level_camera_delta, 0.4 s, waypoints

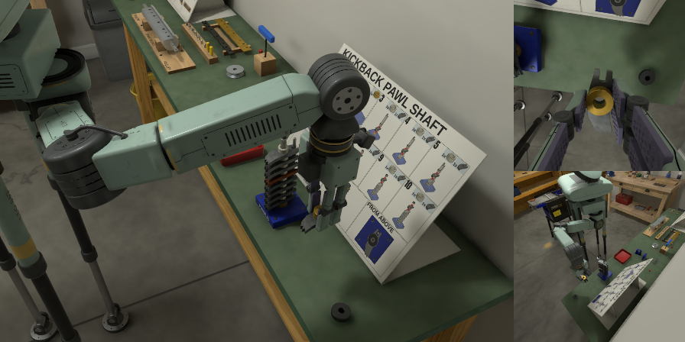R 107 594 559, 0 100 1, 54 1 -84, 27. Base. Camera 761, 0 67 74, 100 0 0

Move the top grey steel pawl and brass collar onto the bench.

R513586462500500499498 B500500500
